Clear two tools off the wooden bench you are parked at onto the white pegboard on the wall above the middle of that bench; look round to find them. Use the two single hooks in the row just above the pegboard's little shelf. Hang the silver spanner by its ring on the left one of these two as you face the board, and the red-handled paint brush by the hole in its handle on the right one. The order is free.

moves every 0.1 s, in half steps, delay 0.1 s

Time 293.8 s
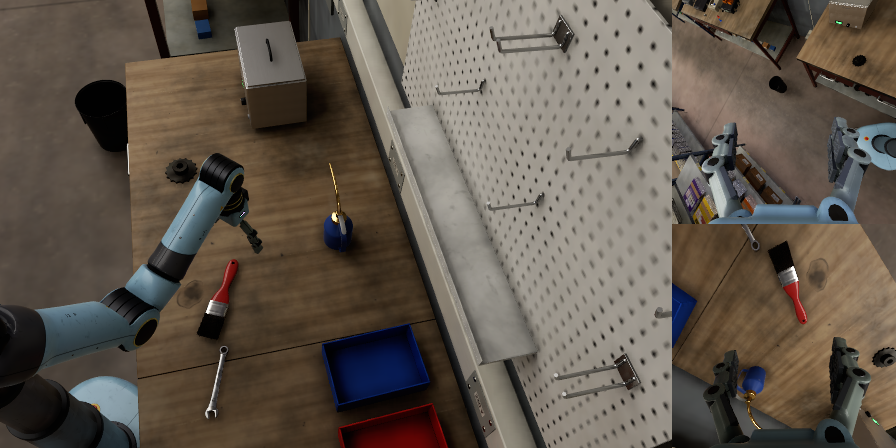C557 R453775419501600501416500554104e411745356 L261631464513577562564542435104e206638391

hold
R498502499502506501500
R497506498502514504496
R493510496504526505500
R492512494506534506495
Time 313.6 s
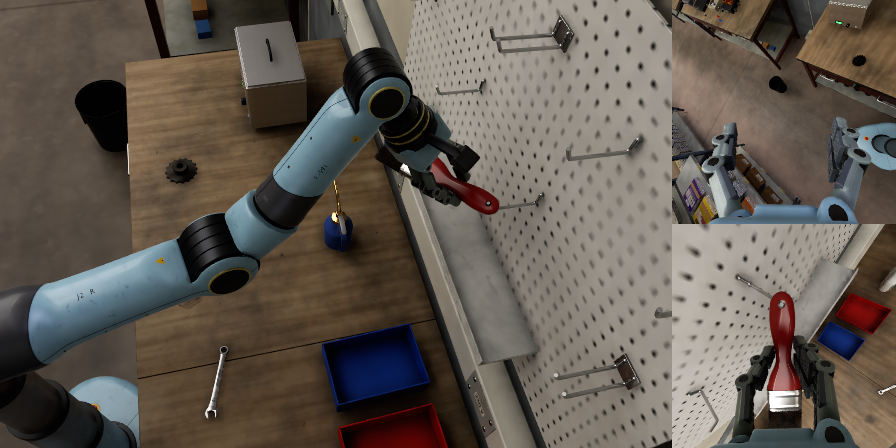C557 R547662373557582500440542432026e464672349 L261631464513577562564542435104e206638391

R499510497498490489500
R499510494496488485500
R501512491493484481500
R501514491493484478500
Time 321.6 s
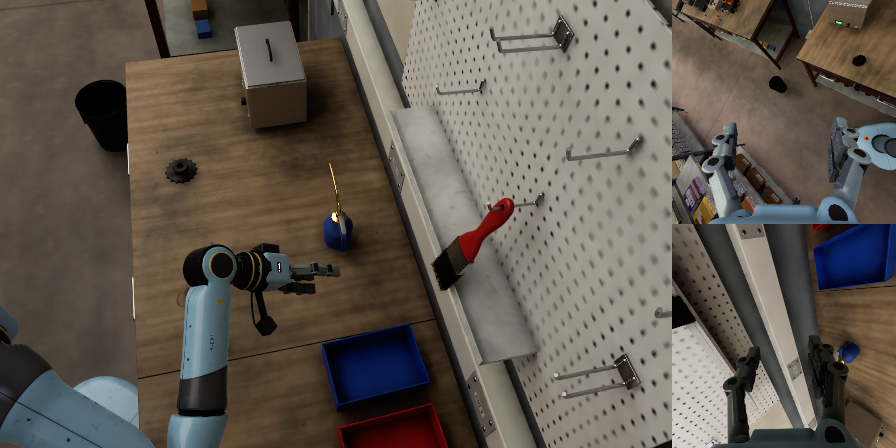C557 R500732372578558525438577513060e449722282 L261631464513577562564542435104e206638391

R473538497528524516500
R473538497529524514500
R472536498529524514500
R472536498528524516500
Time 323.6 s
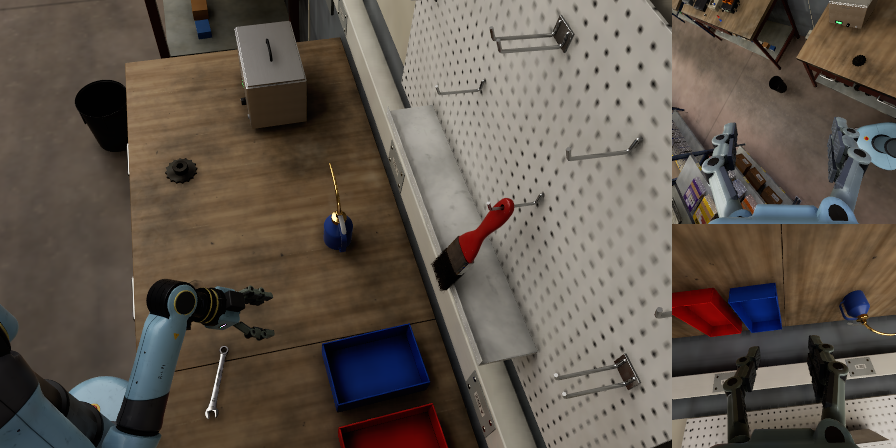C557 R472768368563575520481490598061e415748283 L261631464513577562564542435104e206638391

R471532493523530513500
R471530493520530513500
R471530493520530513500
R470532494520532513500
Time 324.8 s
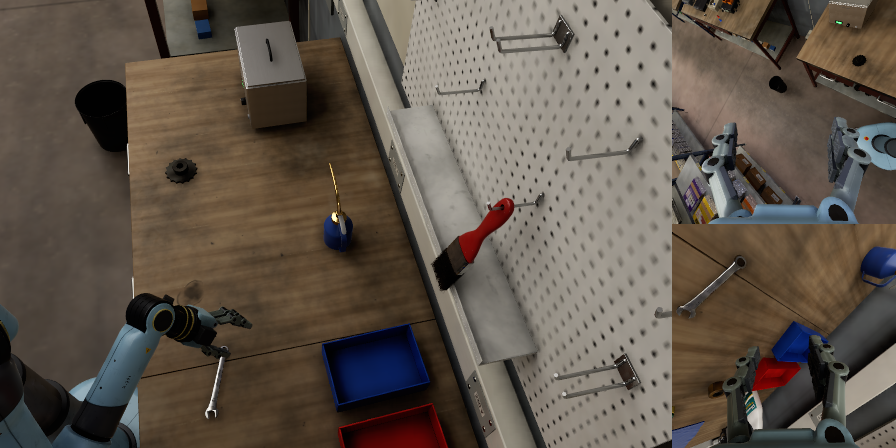C557 R454787364555582515550453573062e390755285 L261631464513577562564542435104e206638391

R472528491517534511500
R471528493518534509500
R470526492518534509500
R470526492515536510500
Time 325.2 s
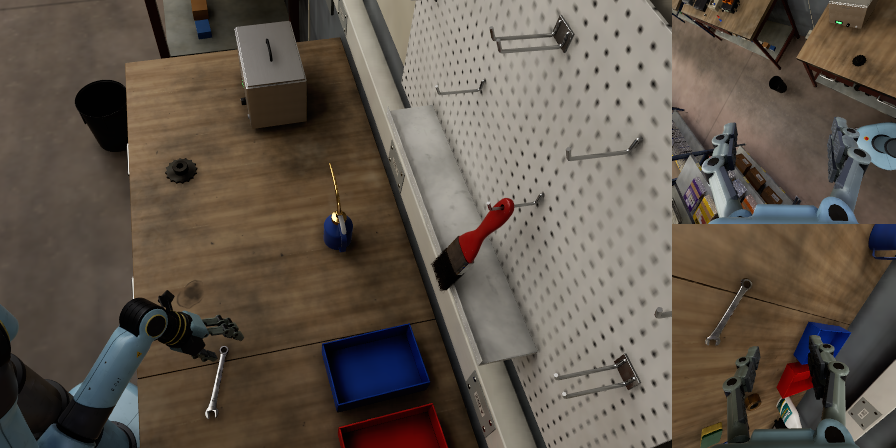C557 R449793362552585513569450552062e382755286 L261631464513577562564542435104e206638391

R472526491515536510500
R472526491515536510500
R472526491516534508500
R471526493516534508500
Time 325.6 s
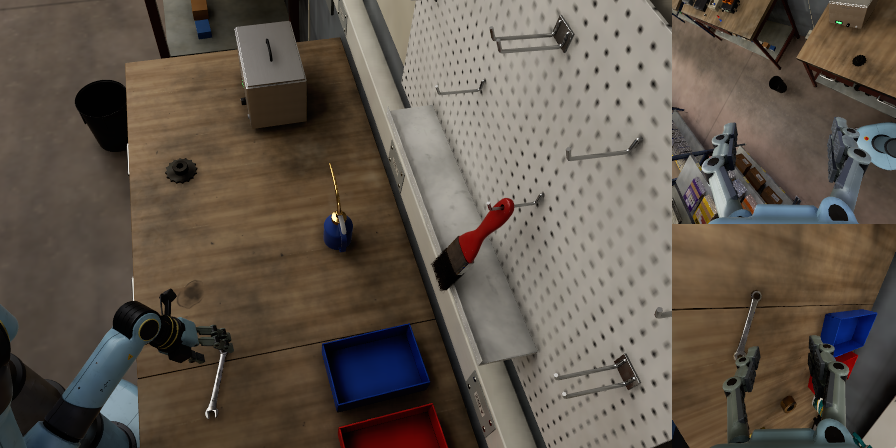C557 R443798361548587509583451527062e375755287 L261631464513577562564542435104e206638391

R470526492516536508500
R472524491514536507500
R474524492512534508500
R478518493510528507500
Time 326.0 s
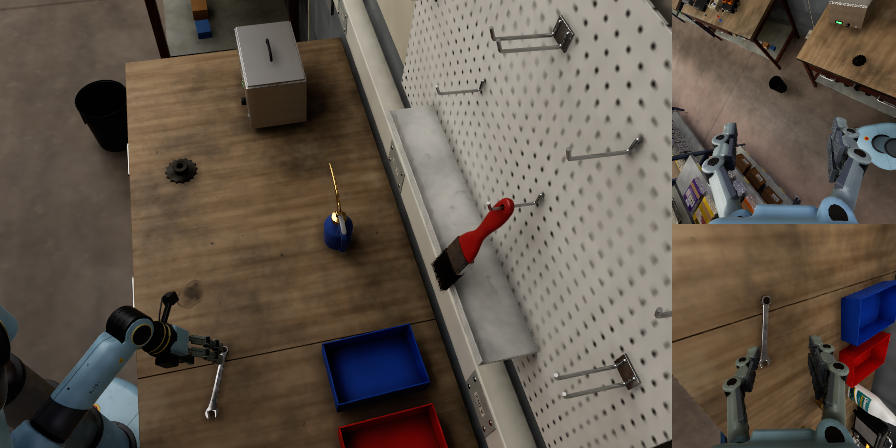C557 R437804359545589507589454500062e368754288 L261631464513577562564542435104e206638391

R484512494507520504500
R492506497503510502500
hold
R500500500
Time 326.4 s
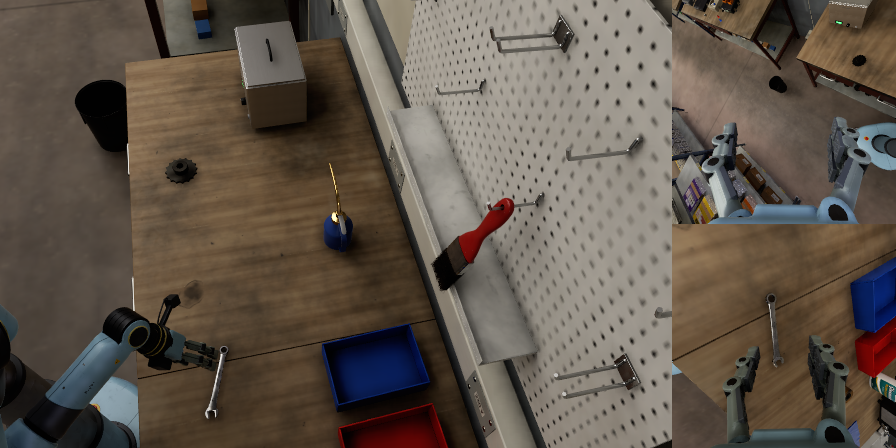C557 R434806358544590506589457487062e365754288 L261631464513577562564542435104e206638391

hold
R501502498500500500497
R504512501502500508500
R511528502502500518493
R518542502503498528500
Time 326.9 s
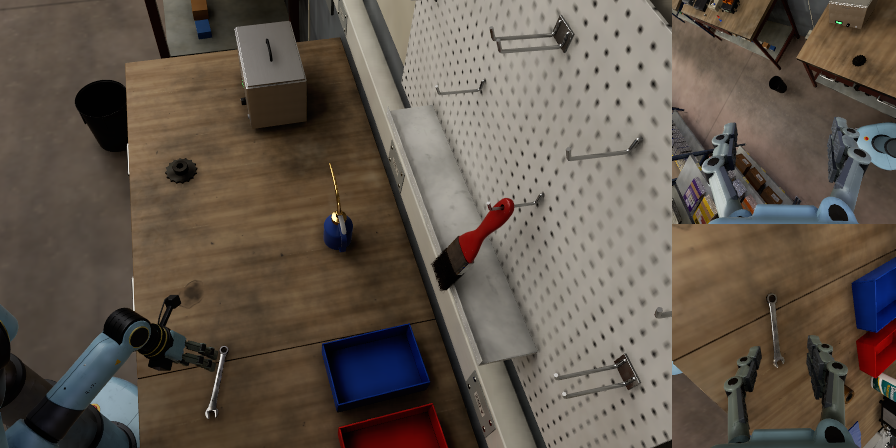C557 R435807358542591506590459487059e367754288 L261631464513577562564541435104e206638391

R522550500501498534493
R522552500502498537500
R521550502502500537494
R518548502502500533500
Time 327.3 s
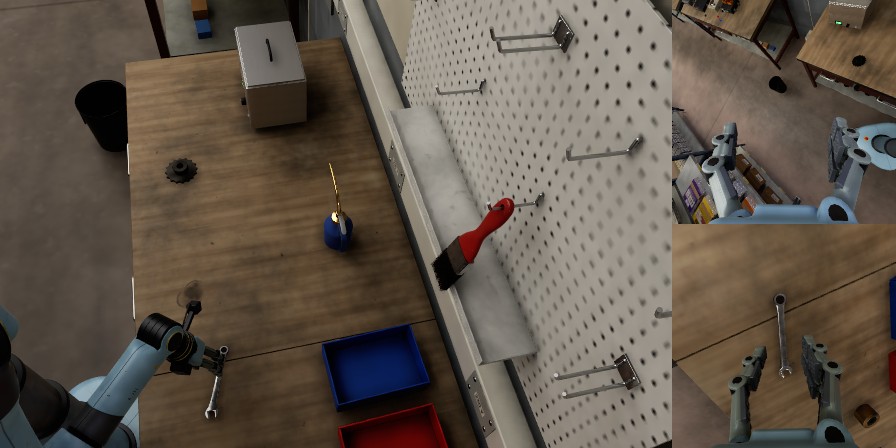C557 R438817359521597507597480488047e387755285 L262631464514577562564541435104e206638391

R515548503502500526500
R511546505503500517500 L500500500
R507544504503500509500
R501540506
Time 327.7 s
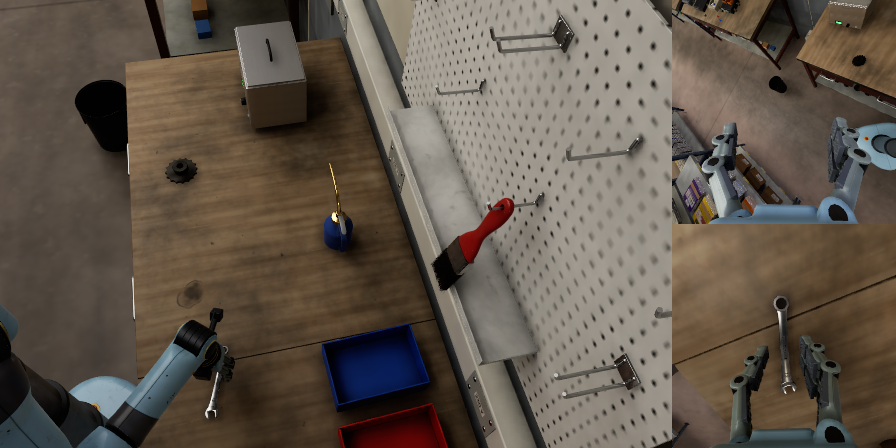C557 R442827359503600508599498487041e399755288 L261631464514577562564541435104e206638391

R499536504
R499520504
hold
R497510501
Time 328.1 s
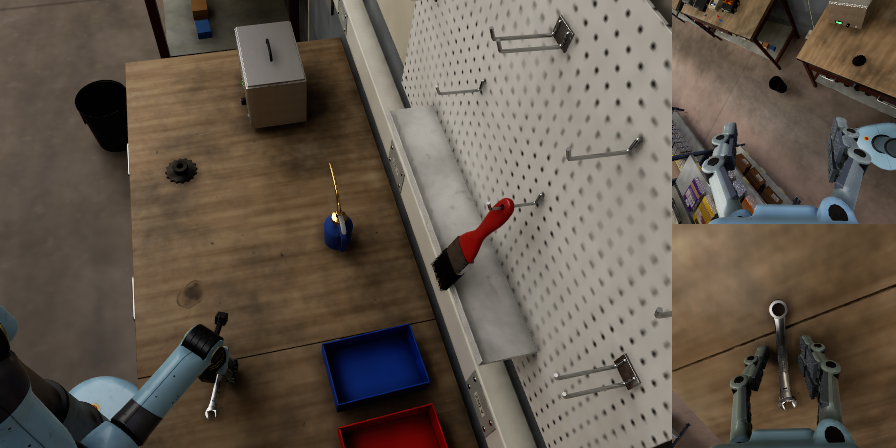C557 R442832360502600508599499487041e399755291 L261631464514577563564541435104e206638391

R497510501501498503500
hold
hold
R497508501502500501490
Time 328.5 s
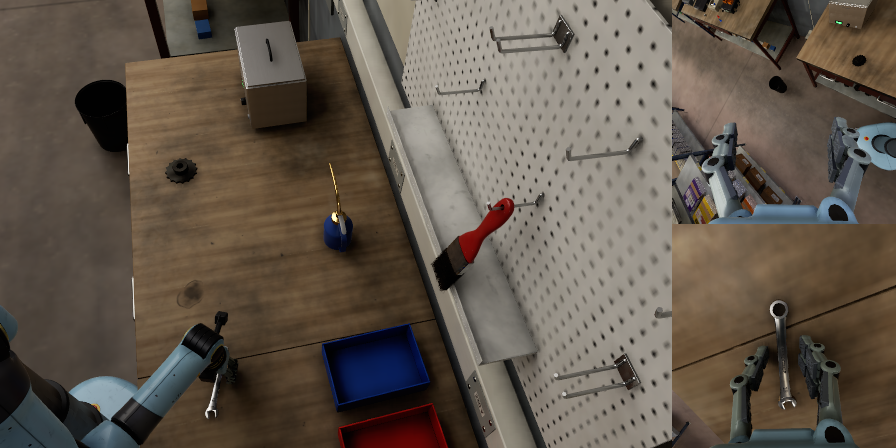C557 R442833360502600508599499488041e399756291 L261631464513577563564542435104e206639391

R497506501502500501490
R497506501502500501490
R494508501503500502466
hold
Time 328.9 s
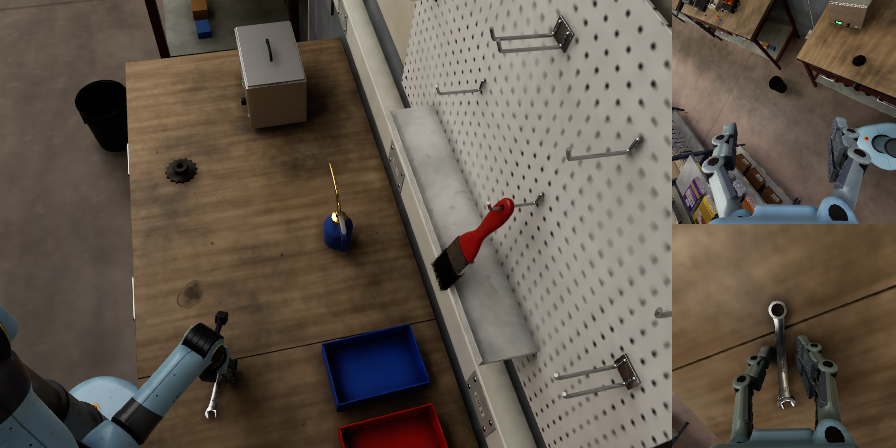C557 R443832360502600508599499488032e399756291 L261631464513577563564542435104e206639391

R493508500
hold
R494504498
R494486498
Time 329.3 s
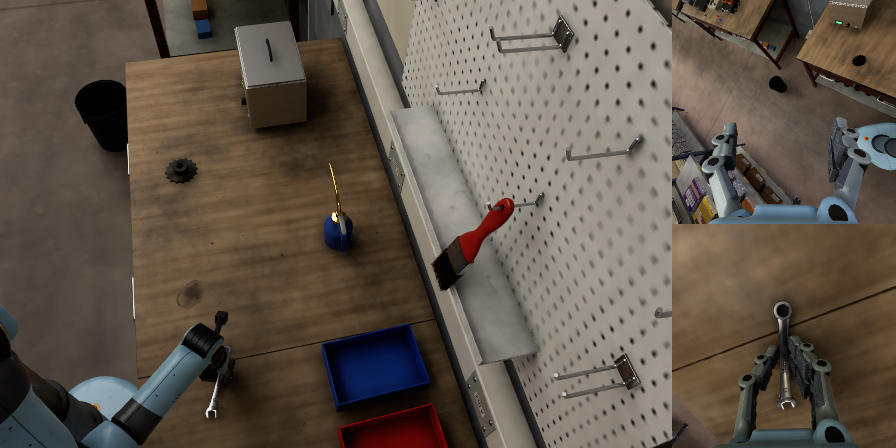C557 R443832360502600509599499488014e399756291 L261631464513577562564542435104e206639391

R496462499
R500426500
R501404498
R502400501
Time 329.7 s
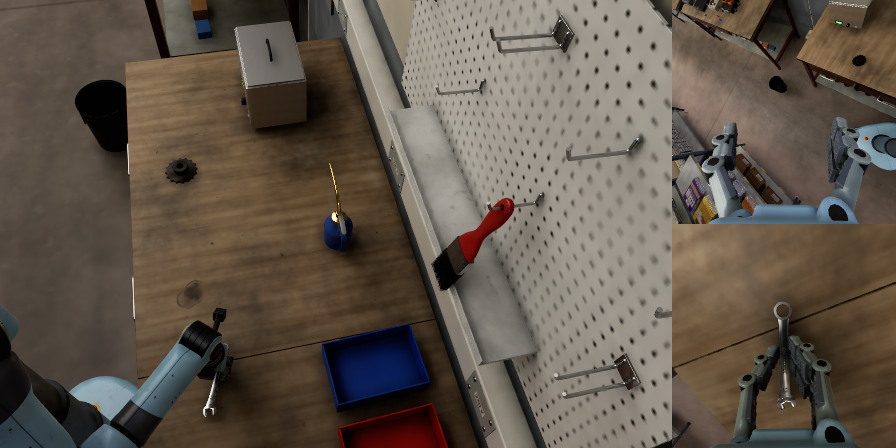C557 R442825360502600509599500488013e400754288 L261631464513577562564542435104e206638391

R502412501
R502432501497500501500
R500450500
R500472500
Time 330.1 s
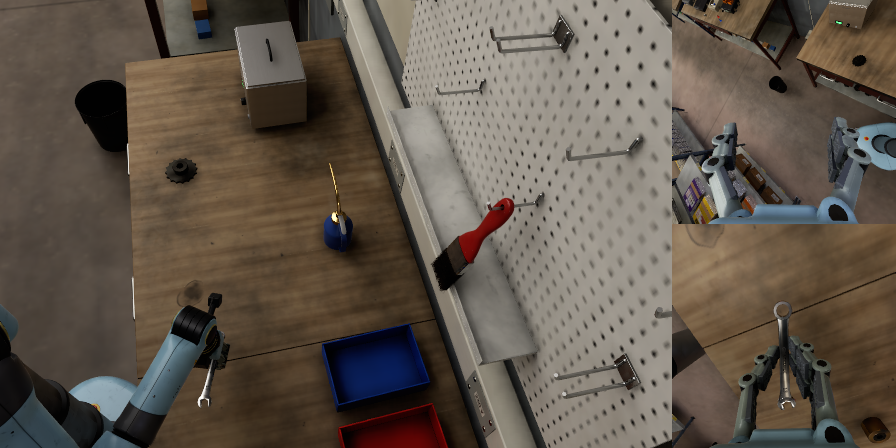C557 R442807360502600509599500488013e407751283 L261631464513577563564542435104e206638391

hold
hold
hold
R505492503501492498500
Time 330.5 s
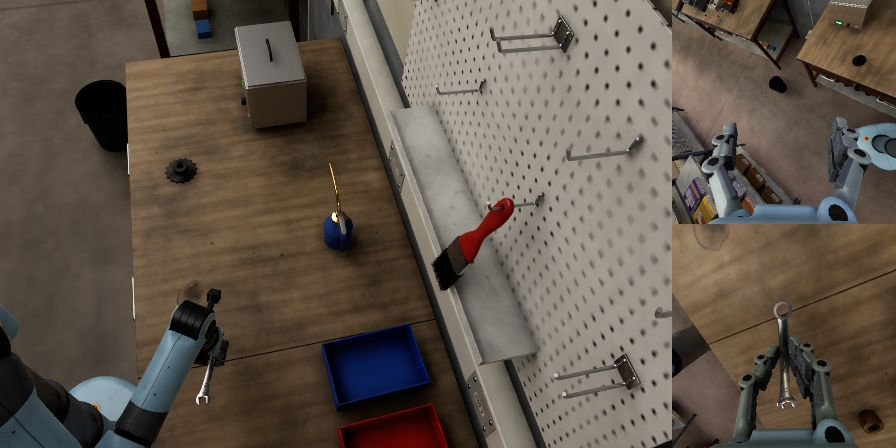C557 R442804360501600508599500488013e408751283 L261631464513577562564542435104e206638391

R510482507502480494500
R518472509501470491500
R521468512501466488500
R522466514501464488500
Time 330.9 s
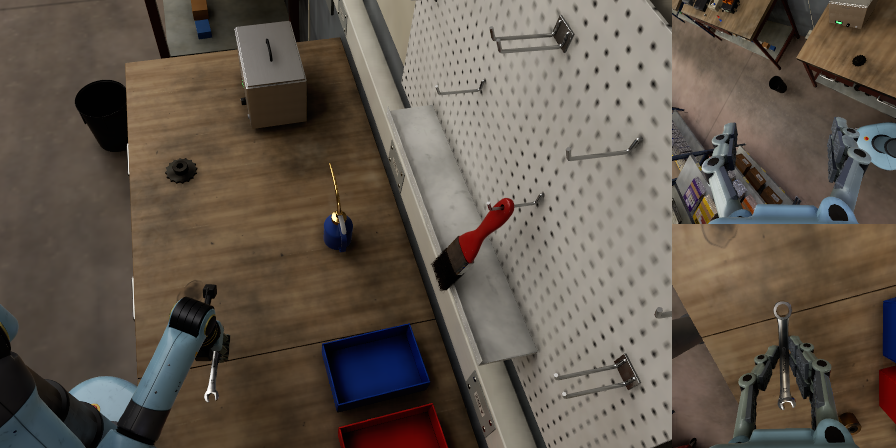C557 R444800362504599509600495503013e410750283 L261631464513577562564542435104e206638391

R522466514499462487500
R520466513499462487500
R520464513499462487500
R522464514499462487500
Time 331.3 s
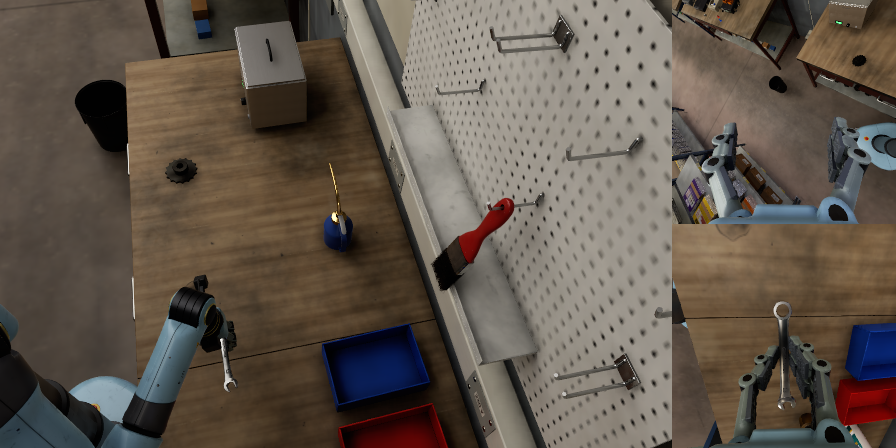C557 R448793365511599511595486529013e413750285 L261631464513577562564542435104e206638391

R523466513499462487500
R522466514497462486500
R522464514497462486500
R522464514496464485500
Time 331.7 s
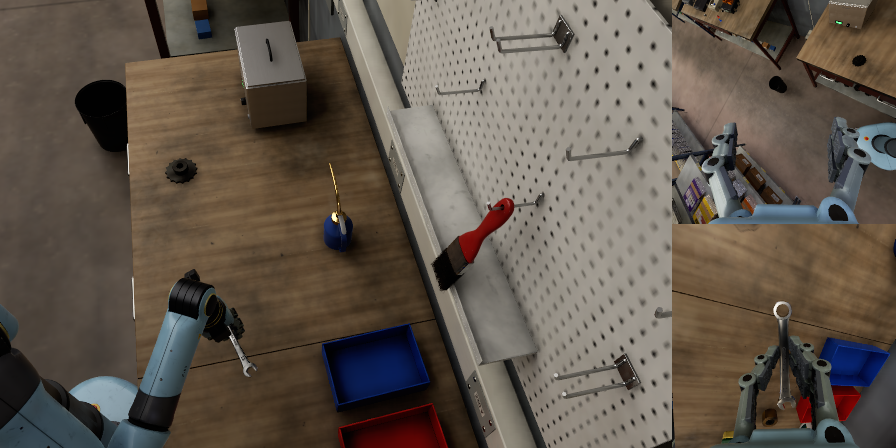C557 R453786368517598514582479553013e417749286 L261631464513577563564542435104e206638391

R520466513494464487500
R520466513494464487500
R522464514494464487500
R522464514494464487500
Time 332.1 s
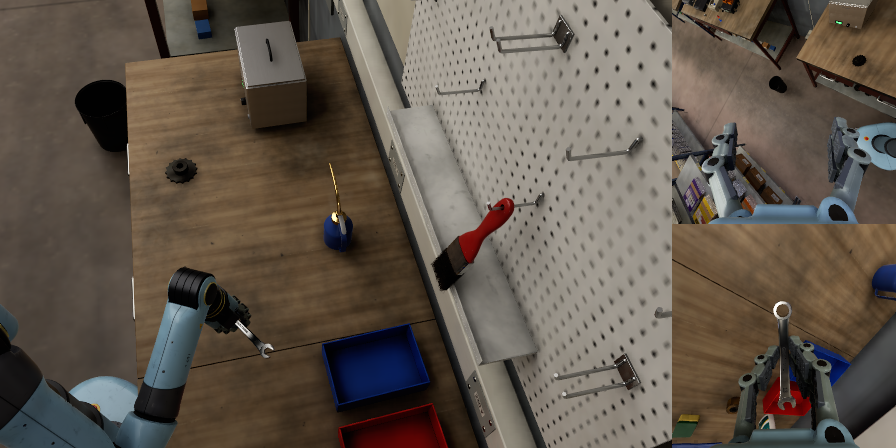C557 R457779370523596515563474573013e420748289 L261631464513577562564542435104e206638391

R522464514493464486500
R523464513493464486500
R523464513491464484500
R522464514491464484500
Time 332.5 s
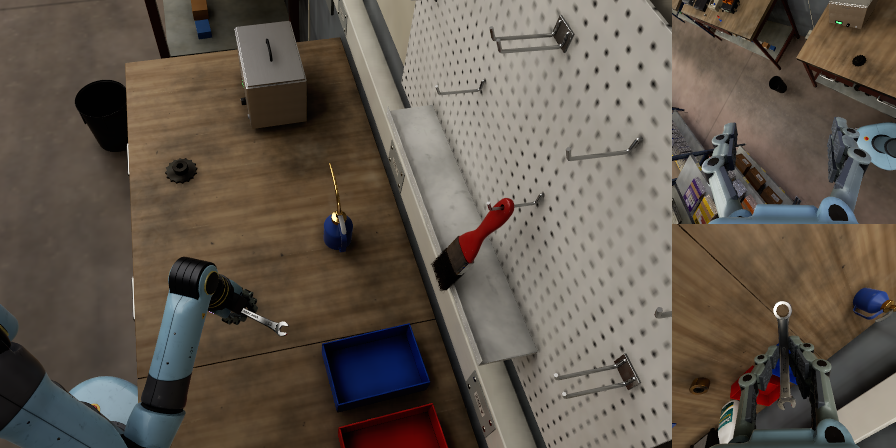C557 R462772373528595517539473588013e424747292 L261631464513577562564542435104e206638391

R522464514491464484500
R522464514490464486500
R520464513488464485500
R520464513488464485500
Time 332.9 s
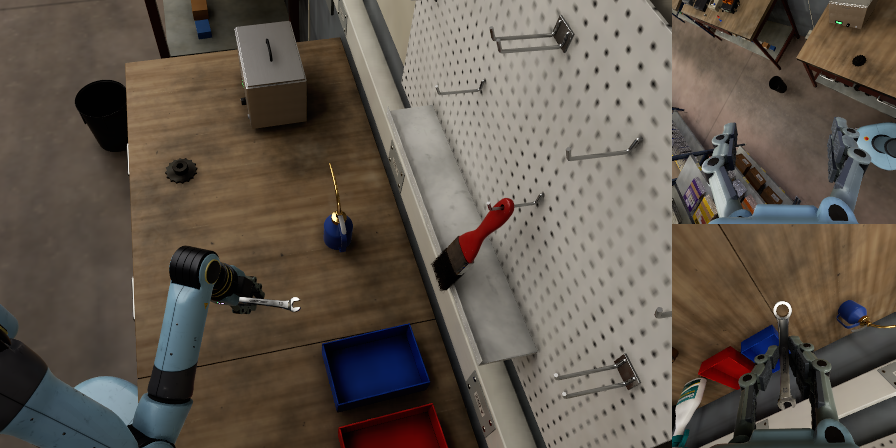C557 R466764376533593518513476596013e428746295 L261631464513577562564542435104e206638391

R522464514489466483500
R522464514489466483500
R522464514488466485500
R522464514487466484500
